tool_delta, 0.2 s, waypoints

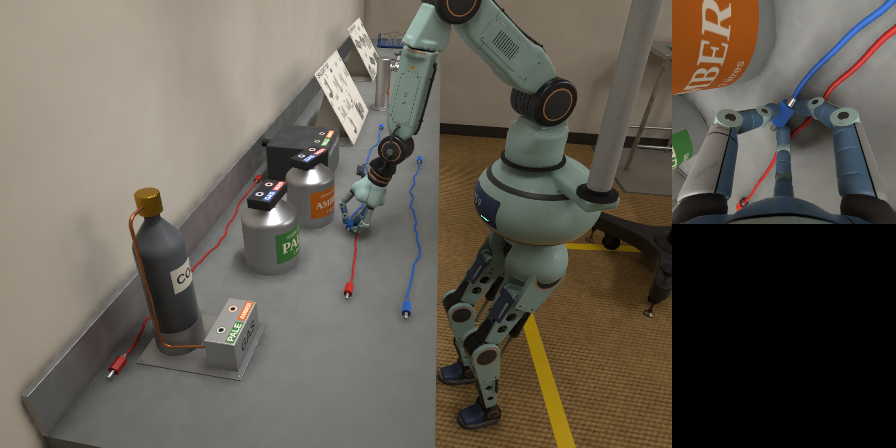R 47 674 1087, -41 91 8, 89 42 -17, 24, tips 0 -14 145, 20 11 146, -20 11 146. Base. Camera 1516, 0 53 85, 100 -1 0

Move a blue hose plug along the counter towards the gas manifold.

R485494485500499500485t500508496i487493494m513493494
